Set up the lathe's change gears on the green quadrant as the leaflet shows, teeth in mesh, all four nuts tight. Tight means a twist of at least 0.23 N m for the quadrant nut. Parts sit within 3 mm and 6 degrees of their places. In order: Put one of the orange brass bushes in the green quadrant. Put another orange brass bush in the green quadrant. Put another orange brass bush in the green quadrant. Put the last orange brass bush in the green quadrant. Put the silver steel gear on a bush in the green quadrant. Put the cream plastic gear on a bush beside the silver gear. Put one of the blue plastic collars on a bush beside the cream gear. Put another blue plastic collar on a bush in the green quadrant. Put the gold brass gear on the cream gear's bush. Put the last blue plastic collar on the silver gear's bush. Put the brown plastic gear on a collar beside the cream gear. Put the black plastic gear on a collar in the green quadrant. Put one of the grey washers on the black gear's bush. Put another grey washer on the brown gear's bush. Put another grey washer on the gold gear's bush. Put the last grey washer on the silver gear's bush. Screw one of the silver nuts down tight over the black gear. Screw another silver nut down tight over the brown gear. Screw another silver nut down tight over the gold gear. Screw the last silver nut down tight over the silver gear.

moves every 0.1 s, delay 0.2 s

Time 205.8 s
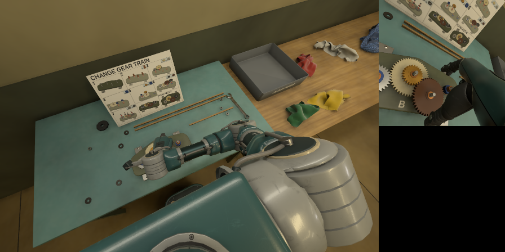C563 R467666298509600501486500599096t515489623i524604625m506604625r490540566l478539559e546622298

B506556552
B506555551
B505548545
B504537534
B502523521
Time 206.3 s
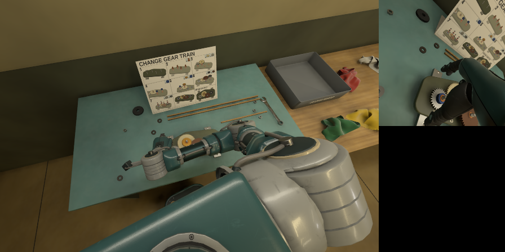C563 R469666298510600501486500599096t515489623i524604625m506604625r490540566l478539559e551622299

hold
R503500500
hold
hold
hold
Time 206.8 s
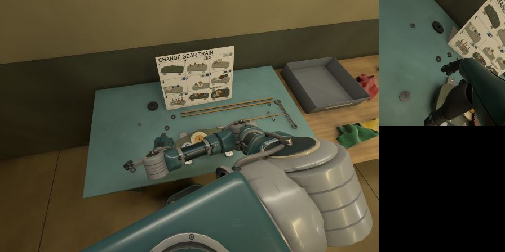C563 R469666298510600501486500599096t515489623i524604625m506604625r490540566l478539559e546622299

hold
hold
hold
hold
hold
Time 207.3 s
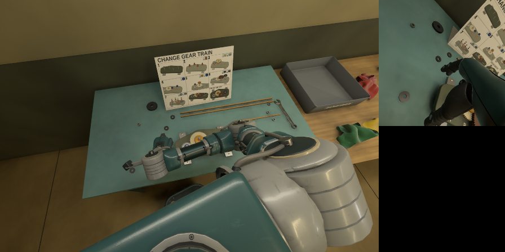C563 R468666298510600501486500599096t515489623i524604625m506604625r490540566l478539559e546622299

R495501512t500504501m500499500
R490503526t500508501i500496500m500495500
R486505538
R483507543500499501500t500505500i500495500m500495500e494490515
R482507545500499502500t499500500m501500500e493488516
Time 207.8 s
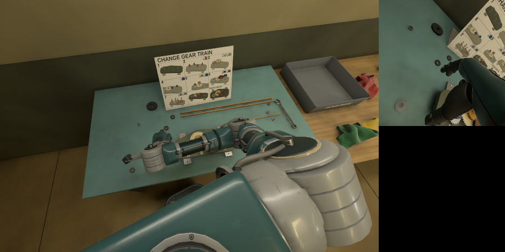C563 R466667305510600501486500599090t515495625i524600626m506601625r490540566l478539559e545621300

R482507547500499502500t500504501i500497501m500497500r500500499e493489515
R483508547500499503500t500501500i500498500r500500501e492490513
R483509548500499503500t500502500i500499500m500499500r500501500e491491512
R484507548500499503500t500505500i500497500m500498500r500500499l501500499e489491512
R484505548501499503500t500499500i500500499m500499500r500499500l501500500e486491511
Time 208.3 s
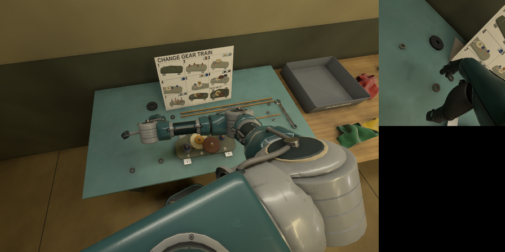C563 R457671330507600500484501599081t515500625i524595626m506597625r490540566l478539559e541616307

R482504547501498503500r500500501e483490511
R481505546i500501500r500500501
R481506547500499502500
R481506547500499502500
R482508547501499502500
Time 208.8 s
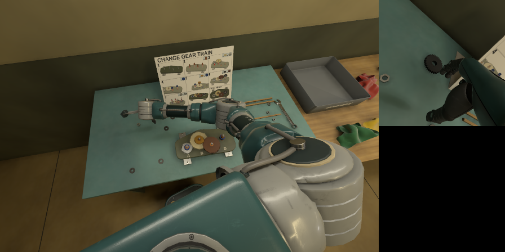C563 R448675355503600500482501598082t515499625i524595625m506596625r490540566l479539559e533611313

R484512543501499502500
R489518529
R495520514
R499514503
hold
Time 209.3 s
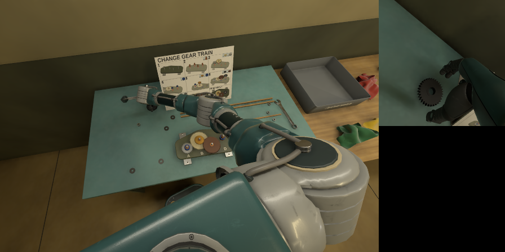C563 R440682376501600499481501598082t515499625i524595626m506596625r490540566l479539559e517607314

hold
hold
R499501499
R498506499
R497511500
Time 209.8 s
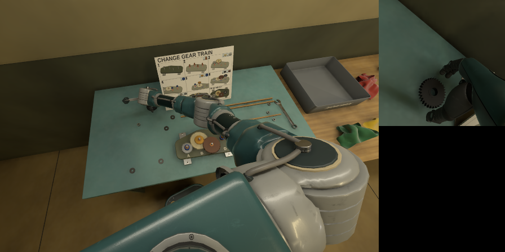C563 R440684376500600500481500598082t515499625i524595626m506596625r490540566l479539559e514607313

R498513499
R499511499
R500507499
R500503498500500501500
hold
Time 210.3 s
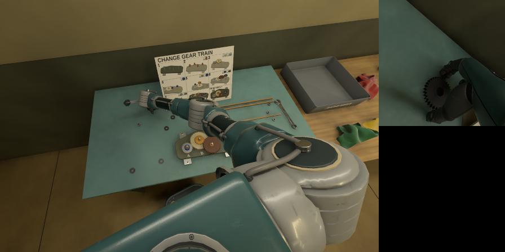C563 R439689377500600500481500598081t515499625i524595626m506595625r490540566l479539559e509608311

hold
R501502497499500499500i500498500m500497501
R501501496t500503500i500496500m500494501
Ri500496500
Ri500496500m500495500
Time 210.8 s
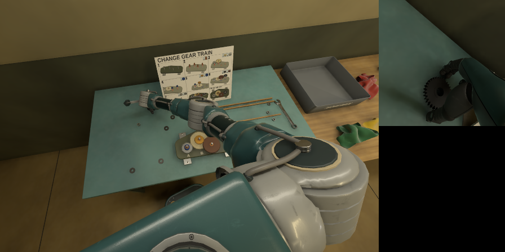C563 R439689377500600501481499598081t515499625i524594626m506595625r490540566l479539559e509608311

Rt500502500i500496500m500495500
Rt500502500i500496500m500495500
Rt500502499i500496500m500495500
Rt500503499i500496500m500495500
Rt500504500i500495500m500495500
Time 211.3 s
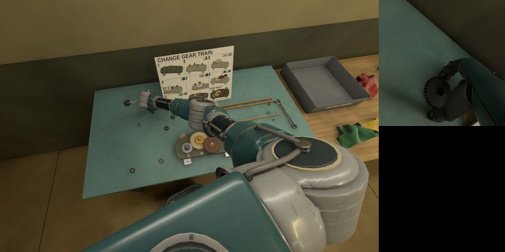C563 R439689377500600500481500598072t515502625i523587626m506591625r490540566l479539559e509608311

Rt500506500m500495500
Rt500506500i500495500m500495500
Rt500501500i500501500m500495500
Rt500499500m500499500
Rt500509500i500496500m500497500r500500499l500500499
Rt501519499i499492499m500493499r500500497l500500498
Rt501525498i499488500m500490499l500500497
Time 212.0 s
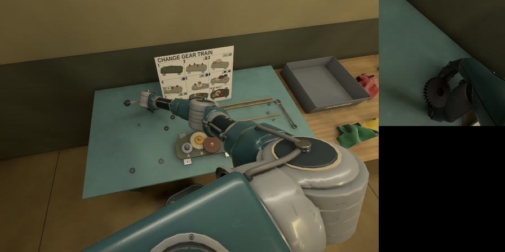C563 R439689377500600500481500598064t515506624i524585625m506585625r490540566l479539559e509608311

R501501498t502523498m500490499r500500497
R501496498t502523497i499487499m500489498r500500497l501501497
R501489497r500500497
R502478496m500489498r500500497l501501498
R507471494r500500497l500500498
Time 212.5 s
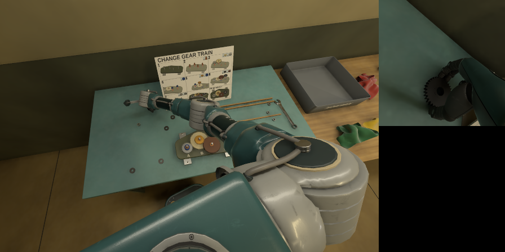C563 R440689376500600500481500598060t515509624i524584626m506584625r490540562l479540555e510608311

R518468487499500500500
R529468480r500501498l500500498
R538471475498500499500e553498507
R541476473e552496504
R543484472498499499500r499501499l500501499
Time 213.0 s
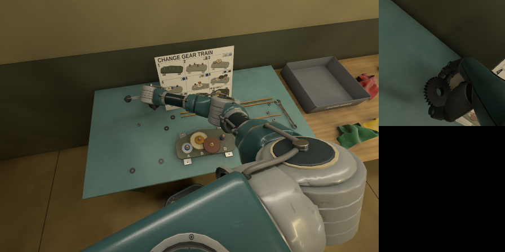C563 R448674370500600499481501598060t515509624i524584625m506584625r490540558l479540552e527608315

R544490472
R546494473497500499500
R547496474r500501499l500501499
R547498475497500500500e548488490
R547500476e546485489
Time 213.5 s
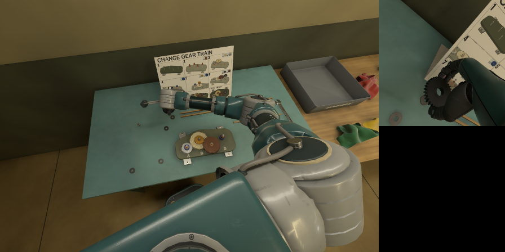C563 R471667357501600496481504598060t515509624i524584625m506584625r490542557l478541551e554607313

R547500476497500499500e545482487
R547500475e543480485
R548500475498500499500e543476484
R548501475498500500500e542473483
R548500475497500500500e540468483
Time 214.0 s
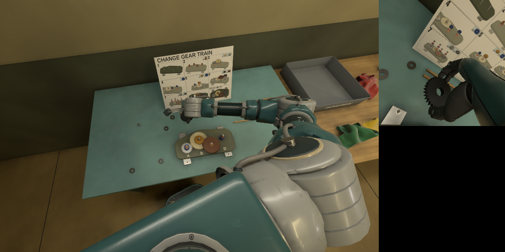C563 R496667345502600493481507598060t515509624i524584625m506584625r490542556l478542550e578599307

R548499475e537464483
R548498475498500499500
R547499474
R546500474
R544502475498500500500
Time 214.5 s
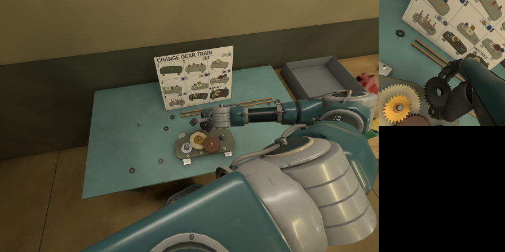C563 R521666332502599489481511598060t515509624i524584625m506584625r490542556l478542550e598582298

R535506480
R524509487
R512506493500500499500
R504502497
R500500499
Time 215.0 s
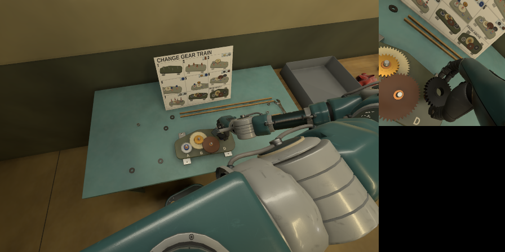C563 R539669323502599488481513597060t515509624i524584625m506584625r490542556l478542550e606566292

hold
hold
R500503500500498501500
R500507501501496503500
R500510500501496502500
R500509499
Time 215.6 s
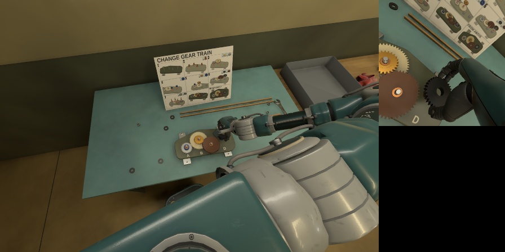C563 R540670323502599488479512597060t515509624i524584625m506584625r490542556l478542550e607566292

R499505499
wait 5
R500499500
hold
hold
hold
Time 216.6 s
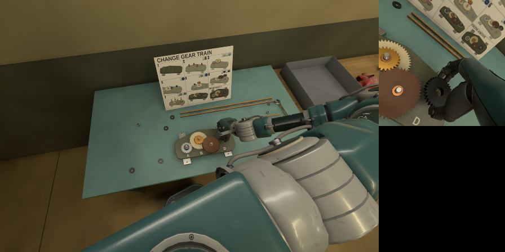C563 R540674323501599488476511596060t515509624i524584625m506584625r490542556l478542550e606567292

R499500500
R499502500499500500500
R498504499
R499504499
hold
R499501500
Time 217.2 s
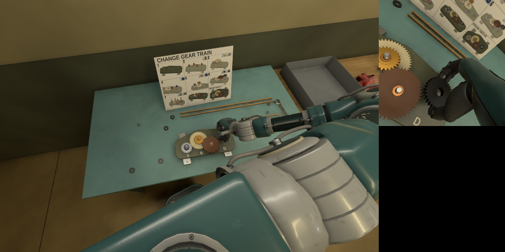C563 R540675323501599487476512596060t516508624i524583625m506583625r490542556l478542550e606568292

R499501499t500524497m501491499r500501500
hold
R499500498
R499500497
R500501496
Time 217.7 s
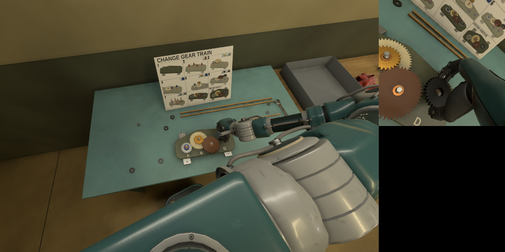C563 R540675323501599488476512596060t515508624i524583625m506584625r490543556l478542550e606569292

R500501496
R500500496502500501500
R500500495505500501500
R500501495507500501500
R500501497508500502500t503524497i498488499m500490498
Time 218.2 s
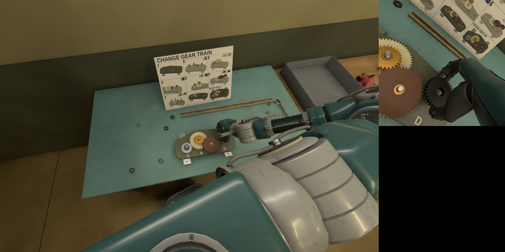C563 R540675322500599490476510597060t514509624i524583625m506584625r490543556l478542550e606568292

R499500499506500502500
R499500500
R499500501501500500500
hold
hold
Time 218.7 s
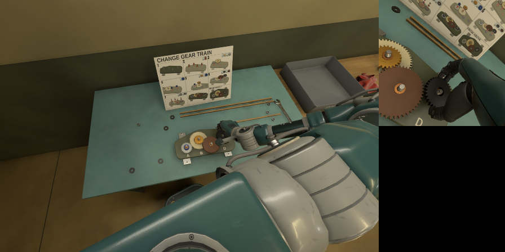C563 R540676322497600499476501597060t515509624i524584625m506584625r490543556l478542550e606570291

R499500500
R499501500500502498500
R499503499500505497500
R499504499
R499504499
R499503499
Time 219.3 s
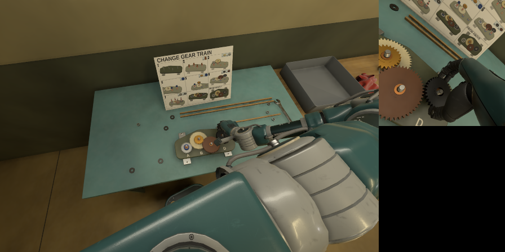C563 R540676322500600499479501598060t515508624i524584625m506584625r490543556l478542550e606571291

R499503499
hold
hold
hold
R499500500t501512500i499494500m500495500
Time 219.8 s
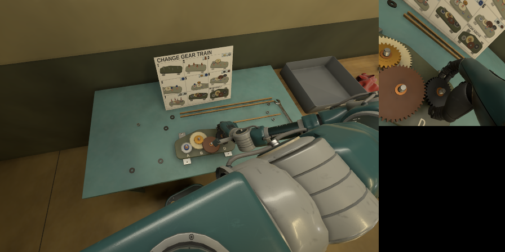C563 R540678322500600499480501598060t515508624i524584625m506584625r490543556l478542550e606573291

Rt500499500i500499500m500499500
Ri500501500m500501500
R499500499t500499500i500502500m500502500
Rt500499500i500503500m500503500
Rt500499500i500503500m500503500
Rt500496500i500505500m500505500r500498503l500498503
Rt500497500r500497504l500499503
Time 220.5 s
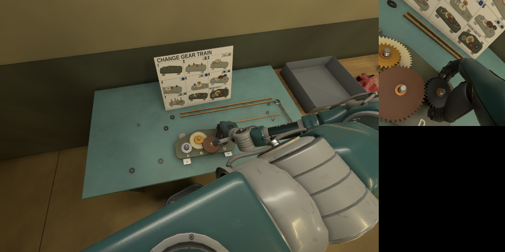C563 R540678322500600499480501598066t515505624i524586625m506586625r490543556l478542550e606573291

Rt500499500r500498506l501498506
Rl501499503
Rl500500502
R499499499r500500502l500500502
R500494499r500500502
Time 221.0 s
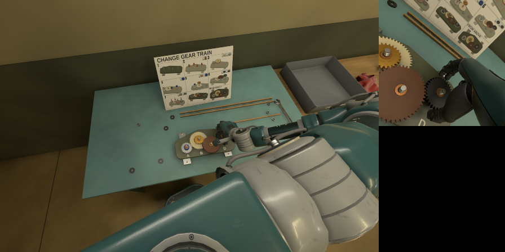C563 R540678322500600499480501598073t515502624i524591625m506590625r490540563l479540556e606573291

R500487499r500500502
R500478499r500500502l500500502
R499470499
R499473499
R499486499
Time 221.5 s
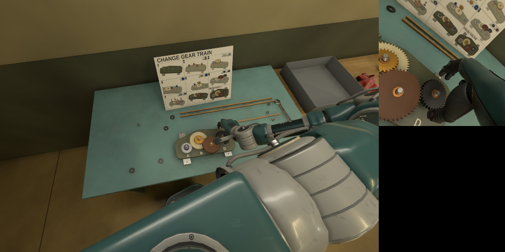C563 R540671322500600499480501598073t515503624i524591625m506591625r490540566l478539559e606569291

hold
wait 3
Ri499501500m500499500
Rt500496500i497505500m499488498
Rt500491500i495510500m499468483
Rt500488499i493512499m500458461
